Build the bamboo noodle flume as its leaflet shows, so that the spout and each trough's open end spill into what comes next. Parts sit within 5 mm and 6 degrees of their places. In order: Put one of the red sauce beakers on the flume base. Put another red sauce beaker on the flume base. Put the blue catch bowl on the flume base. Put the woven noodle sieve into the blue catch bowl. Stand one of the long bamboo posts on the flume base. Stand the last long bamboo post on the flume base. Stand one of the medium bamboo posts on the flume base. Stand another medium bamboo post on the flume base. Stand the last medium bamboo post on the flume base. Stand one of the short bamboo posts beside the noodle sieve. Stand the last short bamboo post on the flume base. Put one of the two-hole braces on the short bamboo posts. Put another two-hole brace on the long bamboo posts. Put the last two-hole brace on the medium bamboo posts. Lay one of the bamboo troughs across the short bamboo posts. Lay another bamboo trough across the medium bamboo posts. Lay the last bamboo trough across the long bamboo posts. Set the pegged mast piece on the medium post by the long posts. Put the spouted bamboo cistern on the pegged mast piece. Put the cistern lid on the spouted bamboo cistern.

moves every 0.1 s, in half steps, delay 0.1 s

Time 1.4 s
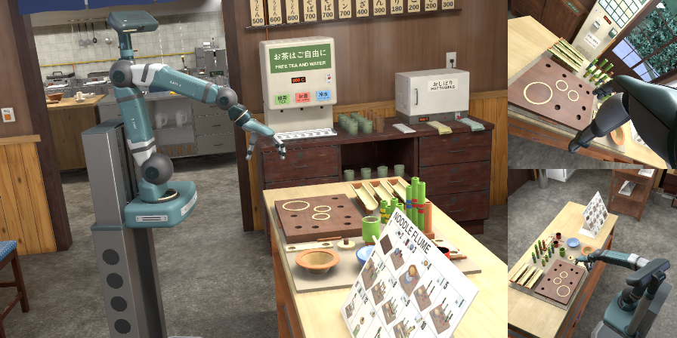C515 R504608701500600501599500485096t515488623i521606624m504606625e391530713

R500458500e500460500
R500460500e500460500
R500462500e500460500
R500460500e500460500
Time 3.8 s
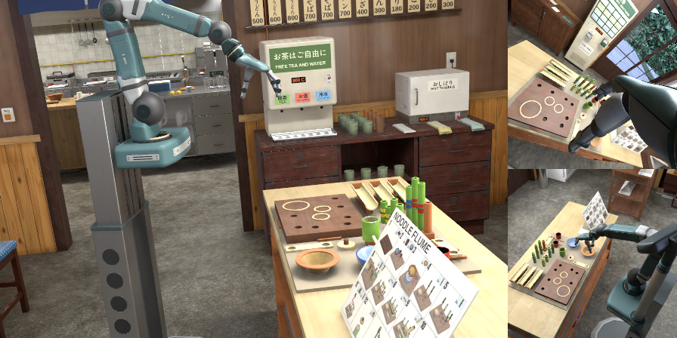C515 R504554701500600501599500485096t515488623i521606624m504606625e391477713

R501460498e500458500
R500466500e503458500
R500474500e503460500
R500480500e503472500
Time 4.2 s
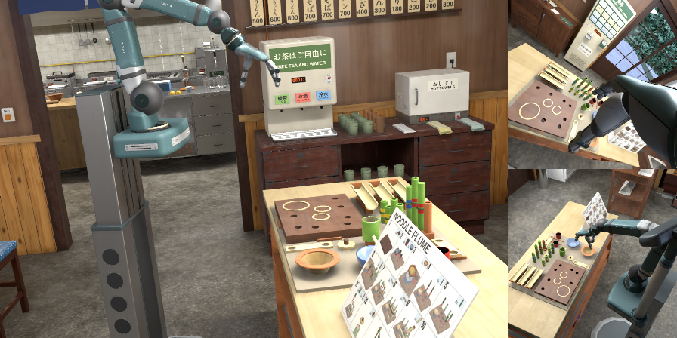C515 R504546701500600501599500485096t515488623i521606624m504606625e391467713

R500488500e500488500
hold
hold
hold
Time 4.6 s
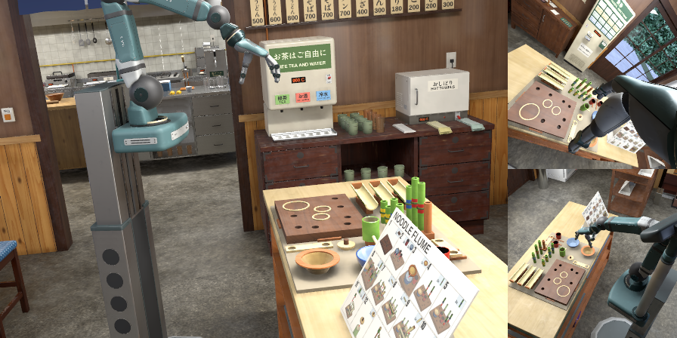C515 R504543701500600501599500485096t515488623i521606624m504606625e391464713

hold
B500500496
B500500487
B500500475
R500500497 B500500464
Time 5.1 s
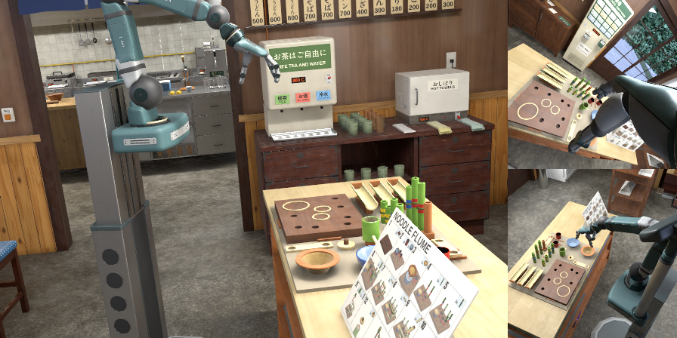C515 R503543698500600501598500483096t515488623i521606624m504606625e391464713

B500500454
B500500445
B500500437
R500500497 B500500430
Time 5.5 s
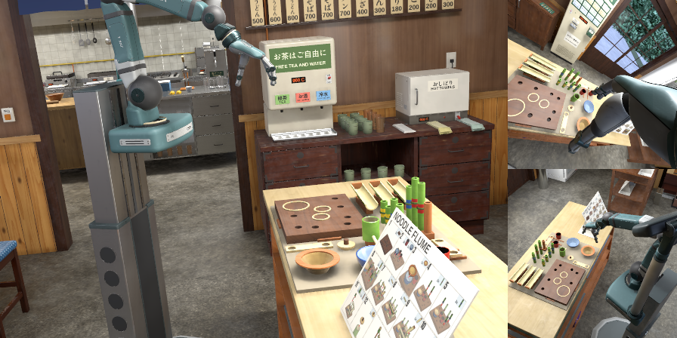C515 R500543682500600501595500468096t515488623i521606624m504606625e391464713

B500500426
B500500423
B500500422
B500500422
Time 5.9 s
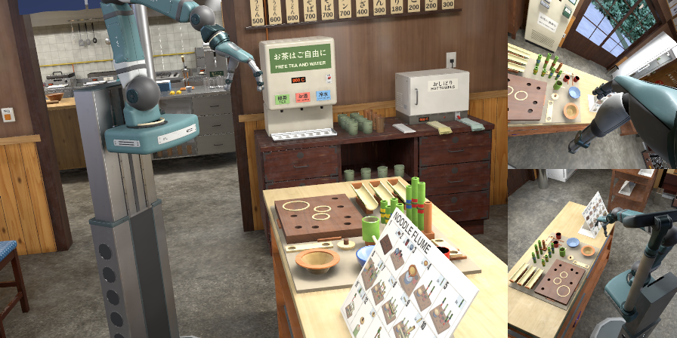C515 R490543658500600500585500448096t515488623i521606624m504606625e391464713

B500500426
B500500430
B500500435
B500500442
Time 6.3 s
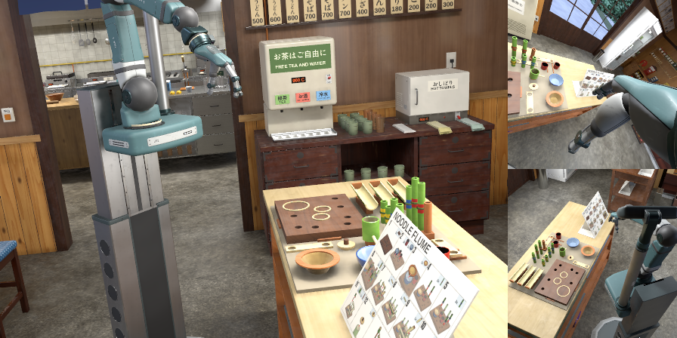C515 R476543638501600500572500430096t515488623i521606624m504606625e392464714

B500500452
R500498500 B500500463
B500500473
B500500484
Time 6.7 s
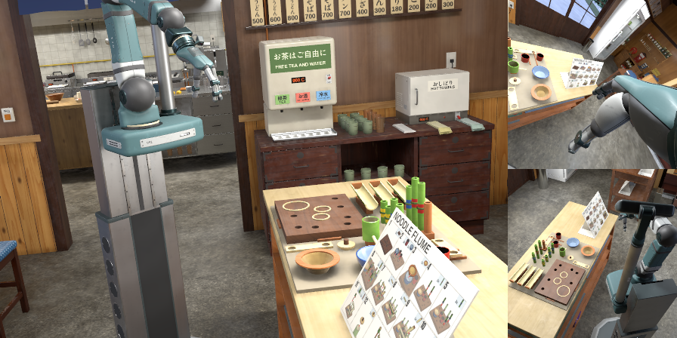C515 R465543628501600500562500421096t515488623i521606624m504606625e392464714

R502500501 B502500494
B510500500
B522500501
B535500501
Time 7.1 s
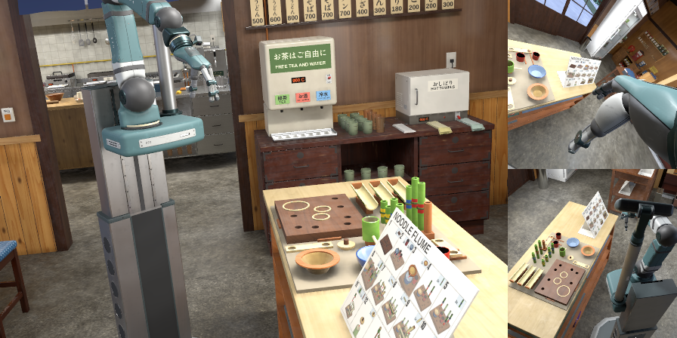C515 R465543625501600500560499420096t515488623i521606624m504606625e393464713

B546500500
B554500500
B560500500
R500500500 B563500500
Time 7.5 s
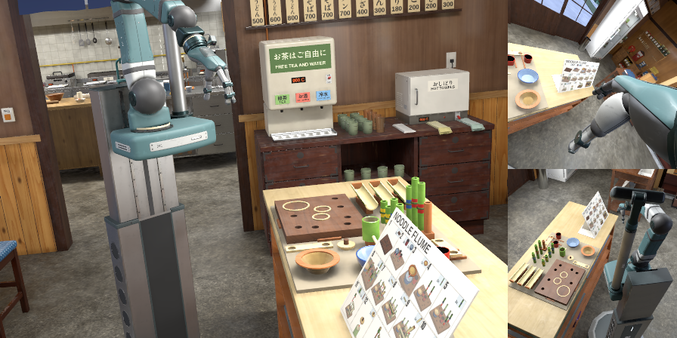C515 R478543608501600500560500420096t515488623i521606624m504606625e404464698

B563500499
B561500499
B555500499
B547500500
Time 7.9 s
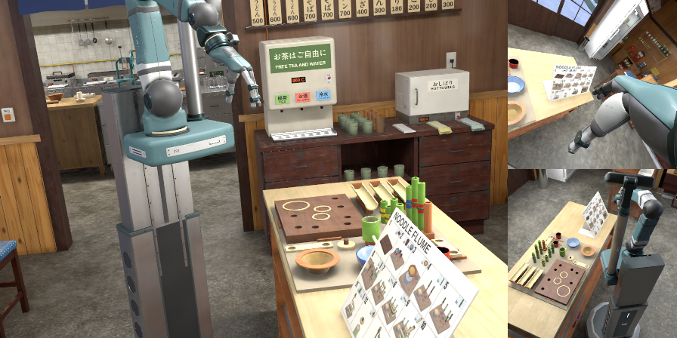C515 R494543586501600500560500420096t515488623i521606624m504606625e420464676

B536500500
B524500500
B512500500
B503500506
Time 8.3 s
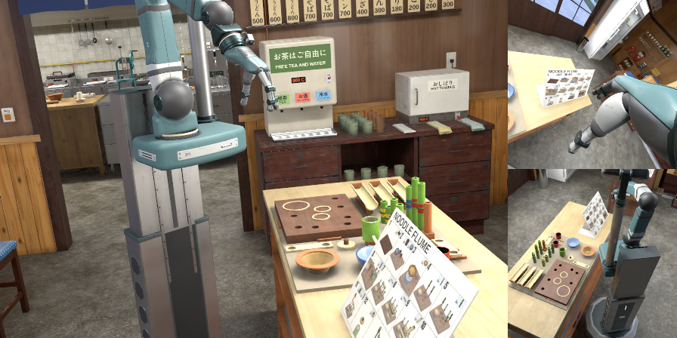C515 R502543574501600501560500420096t515488623i521606624m504606625e430464663

B499500517
B499500532
B500500546
R503500500 B500500557
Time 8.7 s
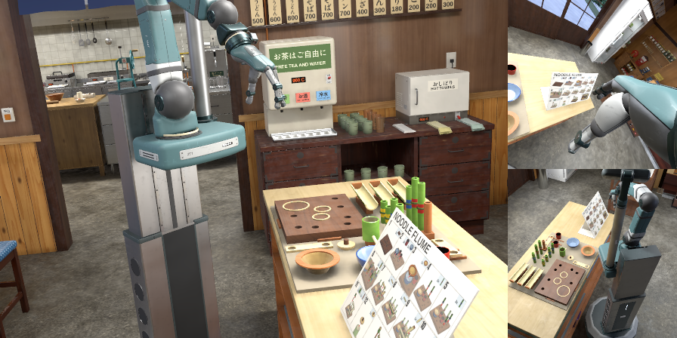C515 R507543580501600500565500424096t515488623i521606624m504606625e430464662

R502500501 B500500565
B500500570
B500500574
B500500573
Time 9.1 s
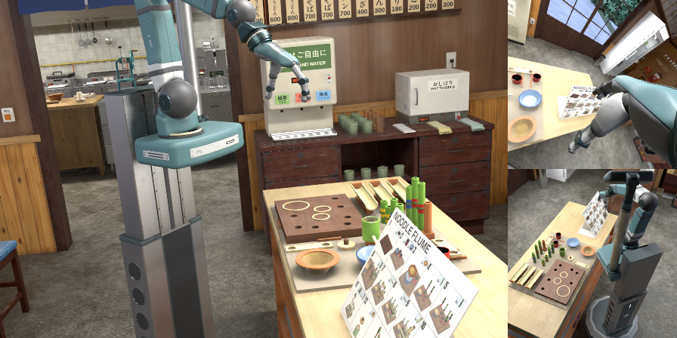C515 R524543599501600501581500441096t515488623i521606624m504606625e430464662

B500500570
B500500564
B500500555
B500500544
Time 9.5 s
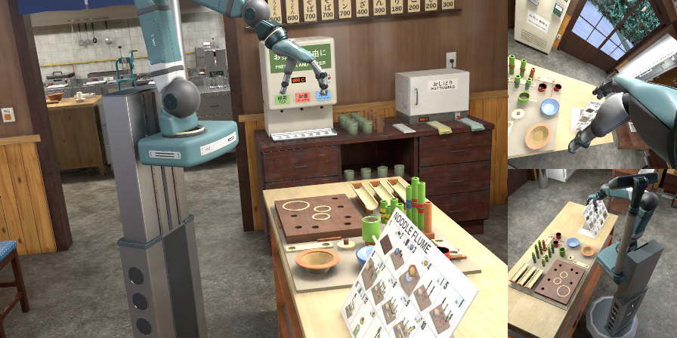C515 R533543616500600501590500456096t515488623i521606624m504606625e430464661

B500500531
B500500517
R498500499
hold
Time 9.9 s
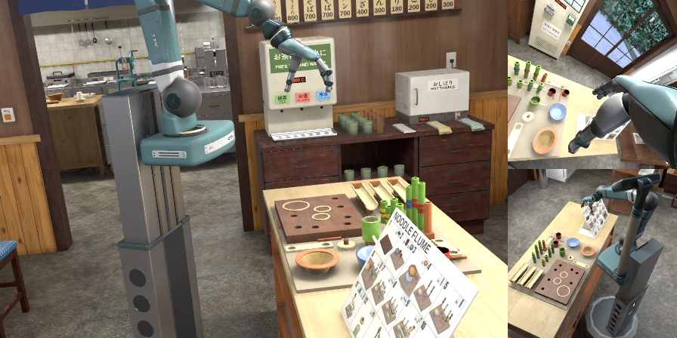C515 R537543625500600501593500464096t515488623i521606624m504606625e430464661

hold
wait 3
Ri501500500
Ri502500500m501500500
Rm502500500
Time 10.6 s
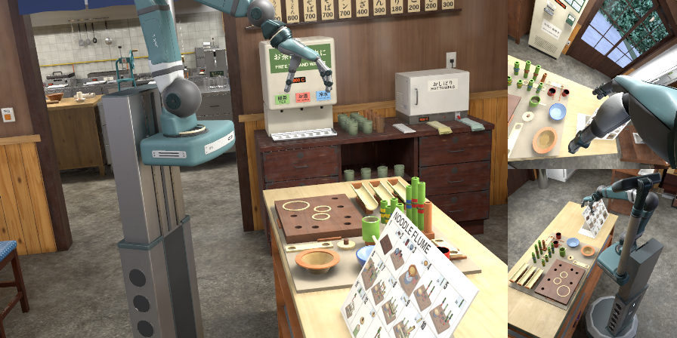C515 R536543624500600501593500463096t515488623i522605624m504606625e429464661

hold
Ri501500500
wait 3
R507510501
R512518501500498500500t500501500i500499500m500499500
R516522502
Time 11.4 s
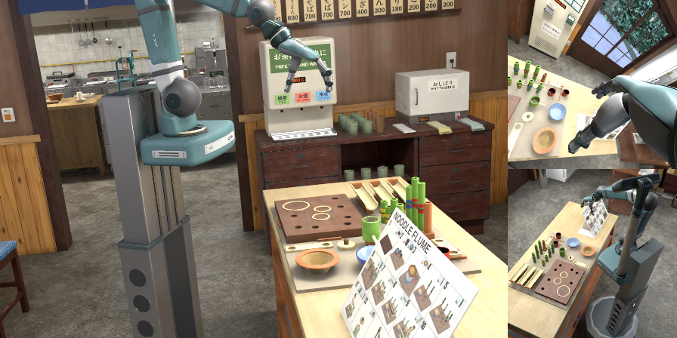C515 R537544625501600501593500463096t515488623i524605624m506606625e430464661

R517520501500498500500t500502501i500499501m500498500
R514520501500498500500t500501500
R514522501
R514522501500498500500t500501500
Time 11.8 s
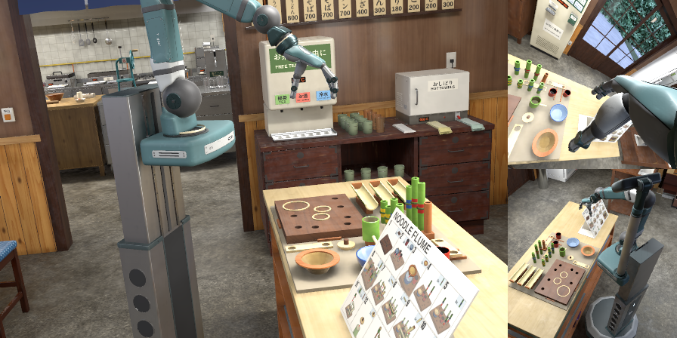C515 R540548625500600501594500465096t515490623i524604625m506605625e435463659

R516520502i500499501m500499500
R516520502500498500500
R514522501t500501501i500498501m500498500
R514522501500498500500
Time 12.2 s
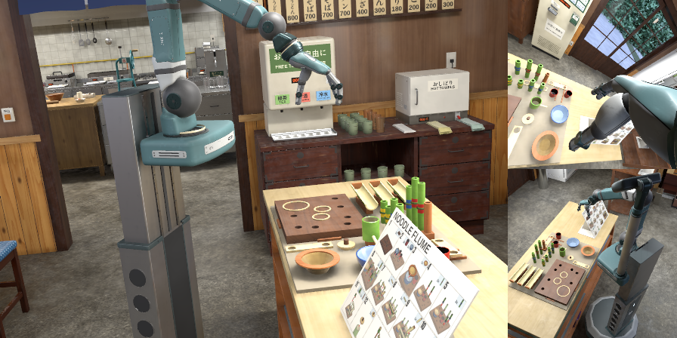C515 R544553625500600501594500466096t515491623i524603625m506604625e440462657

R519524502t500508501i500498500m500495500
R530540503498496499500t500507501i500497500m500495500
R543560503498494499500t500511500i500492500m500490500
R555576505500494500500t500509499i500490499m501489500
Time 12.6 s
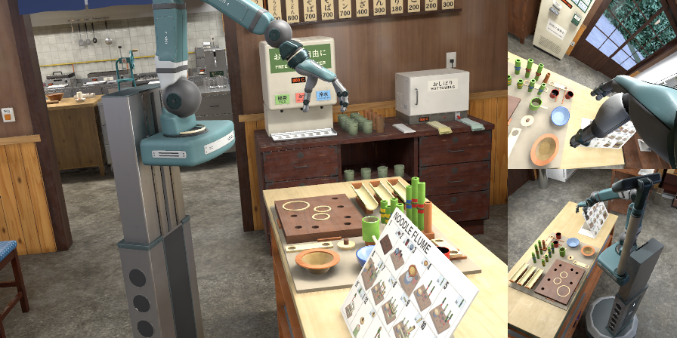C515 R548559625500600501595500468088t515497625i523599626m506599625e447462654

R560584504500496500500t500509499i500490499m501489500
R560586504500496497500t500504500i500497500m500495500
R559584505500494497500t500502500i500499500m500499500
R559584505498494499500t500506500i500497500m500498500
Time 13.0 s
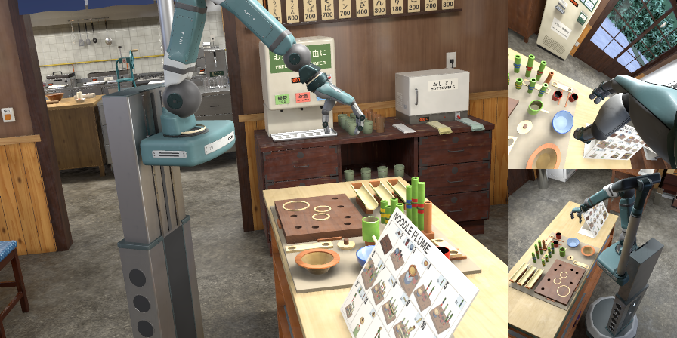C515 R561577626500600501596500472067t516506624i523589625m507588625e469466648

R561586507500496500500t500501500
R561586507501496498500t500505500i500498500m500497500
R559584505500496497500t500498500i500499500m500499500
R559584505498496499500
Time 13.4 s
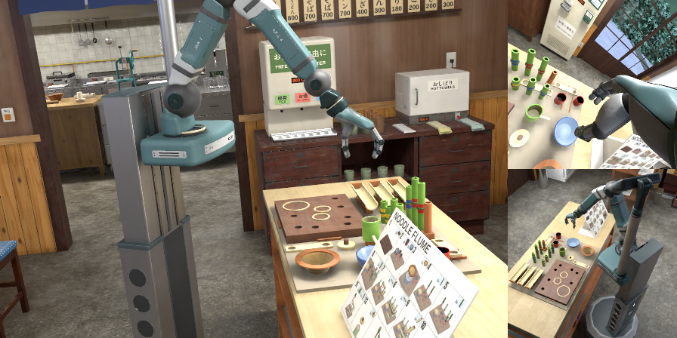C515 R573596628499600501597501475062t516509624i523586625m507586625e490475644

R559586505498496499500
R560588504498496499500
R560588504500496497500
R558584504500496497500
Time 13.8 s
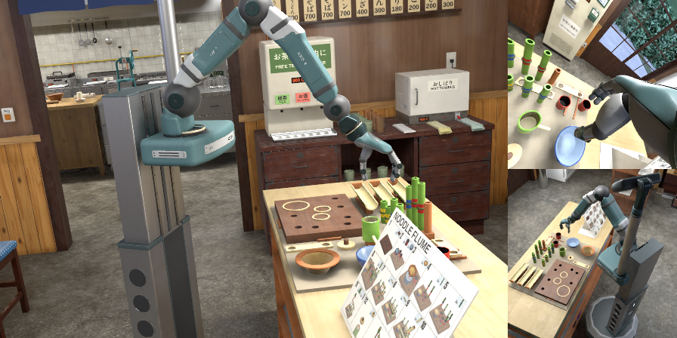C515 R586615629499600500598501479063t515508624i523586625m507585625e507490642

R558584504
R558586504
R558588504498496499500
R555588505498496499500
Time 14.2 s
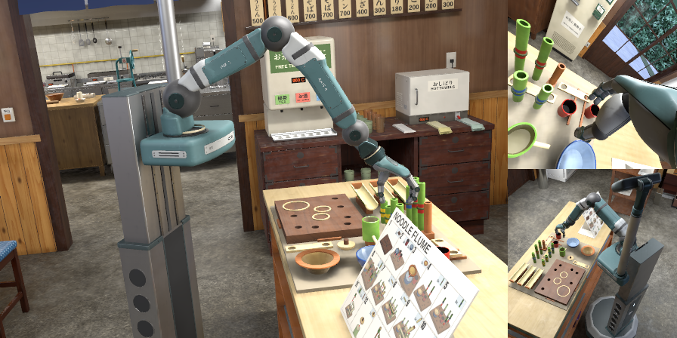C515 R599633630499600501598501481063t515508624i523586625m507585625e520509641

R550586504
R539572502
R527554501500498497500
R517534501
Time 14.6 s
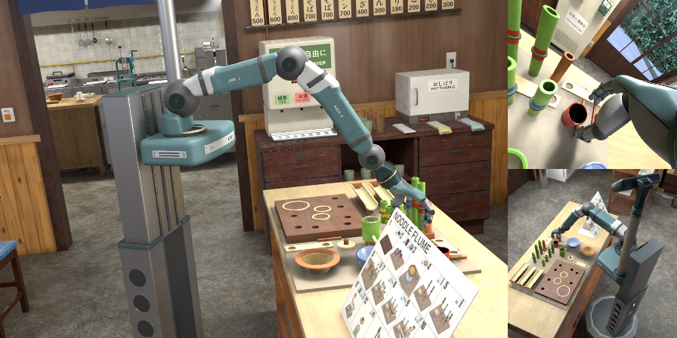C515 R609652631499600500598501483063t515508624i523586625m507585625e527529641

R507518501
R503506500
hold
hold
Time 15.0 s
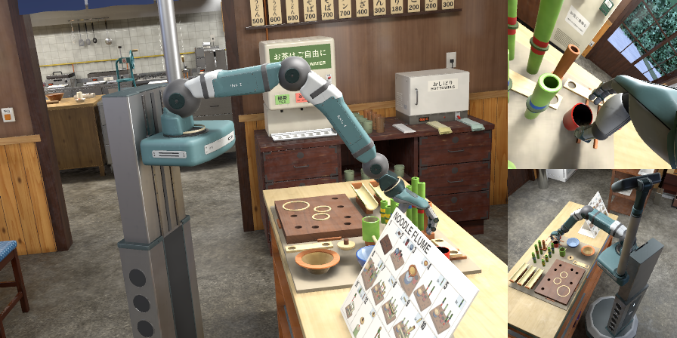C515 R611657631500600500599500483063t515508624i523586625m507585625e528535641

hold
R500514500
R500530503
R500536503
R500532500t500506500i500495500m500495500
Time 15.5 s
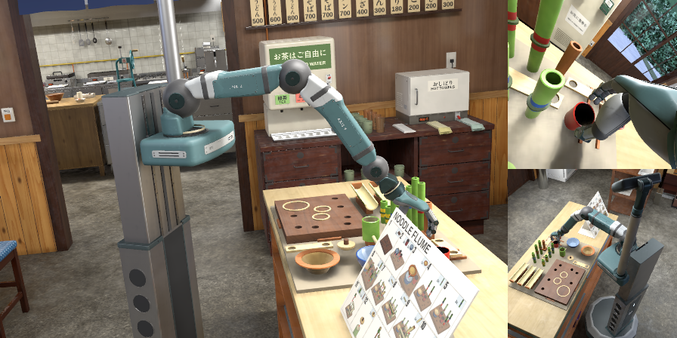C515 R611660631500600500599500483063t515508624i523586625m507585625e529538641

R498520499
R500508500i500495500m500495500
Rt500505500i501495500m500495500
Ri501495500m500495500
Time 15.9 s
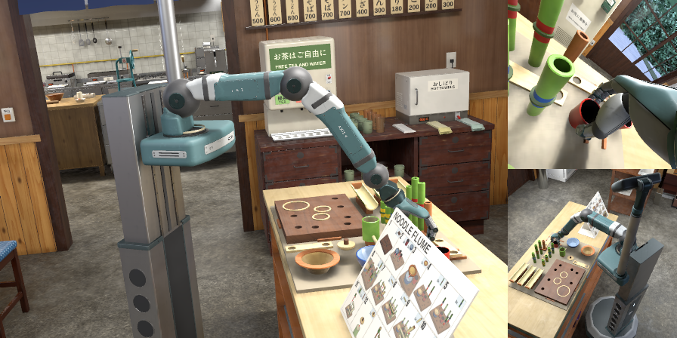C515 R612664631500600500599500483053t516513624i523581625m507581625e529542641

Rt500504500i500495500m500495500
Rt500499500i500495500m499500500
Rt500506499i499498500m500497499
Rt501515498i499495499m500494498
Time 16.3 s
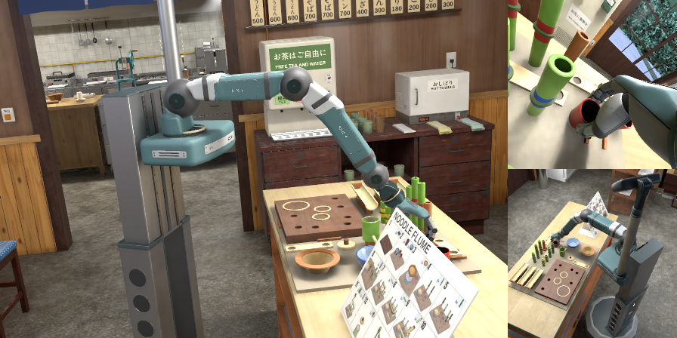C515 R612665631500600500599500483048t515514624i524576625m506577625e529542641

Rt501522497i499492499m500491498
Rt501520497
R500496500t501520496i499489498m500489497
R498478499
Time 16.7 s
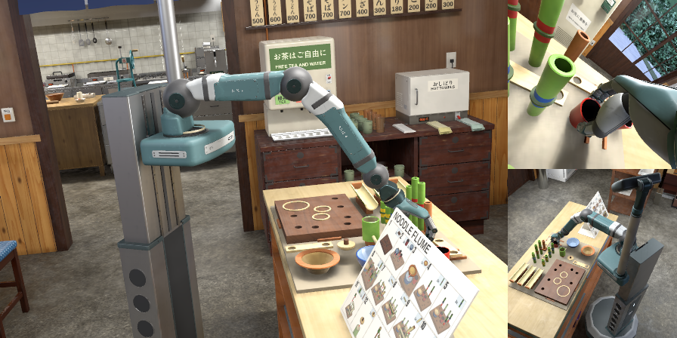C515 R612665631500600500599500483045t515517624i524577625m506577625e529542641

R497454500m500489497
R495426504
R489408507
R477404513500498500500
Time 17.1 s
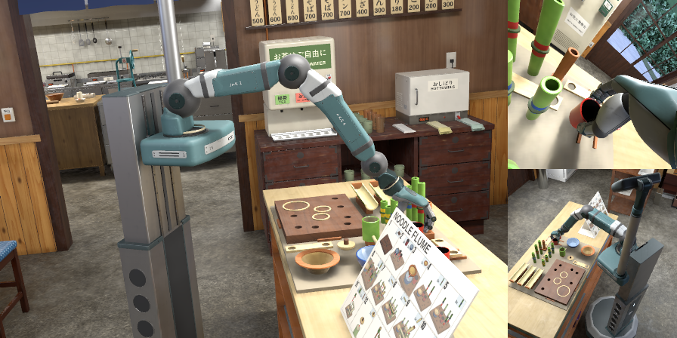C515 R611653632501600500599499483044t515517624i524576625m506576625e528533641

R463416522
R449440529500496503500
R439468536500494503500
R429490549500492503500
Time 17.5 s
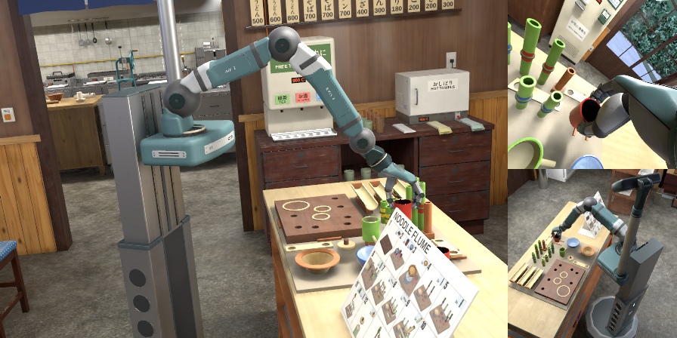C515 R602637636501600500599499486044t515517624i524576625m506576625e523514643

R423504559502490501500
R423510569500488500500
R427510577500486500500
R432510581500484503500
